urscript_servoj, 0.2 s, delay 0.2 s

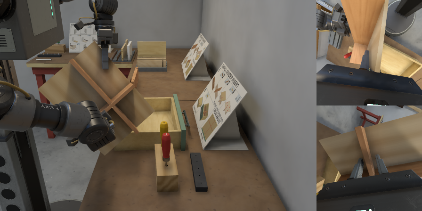R joints 45 59 -83 103 -35 43 78, 335 -191 1047, -27 93 -25, -62 3 78, 36. L joints 106 -5 -97 114 -63 4 -134, 360 -96 1201, 0 -25 -97, -25 94 -25, 5. Torso joints 940. Base. Camera 560 -995 1469, -1 91 -42, 100 2 0
servoj([0.7867, 1.0333, -1.4485, 1.8047, -0.6132, 0.7592, 1.3591]) # right
rq_move(172) # right
servoj([1.8531, -0.0884, -1.6891, 1.9880, -1.0994, 0.0706, -2.3432]) # left
rq_move(244) # left
set_torso([0.940])
set_base([0.000, 0.000, 0.0000])

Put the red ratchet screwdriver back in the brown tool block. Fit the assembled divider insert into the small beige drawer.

servoj([0.7717, 1.0196, -1.4448, 1.8179, -0.6009, 0.7303, 1.3669]) # right
servoj([1.8525, -0.0815, -1.6849, 1.9958, -1.0947, 0.0650, -2.3417]) # left
rq_move(255) # left
